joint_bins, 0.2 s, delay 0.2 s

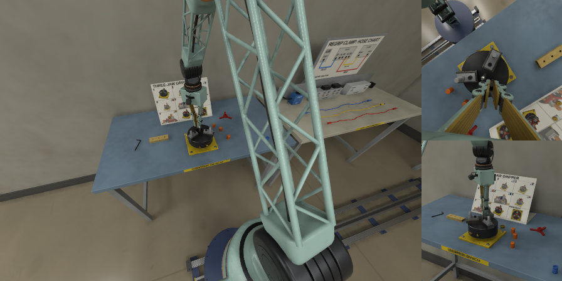R joints -8 36 109 -2 35 50, 743 95 147, 0 -2 -100, 65 76 -2, 11. Torso joints 167. Camera 56 190 745, 65 -17 -74, -26 -97 0

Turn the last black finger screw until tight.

128 128 128 128 129 85 38 128
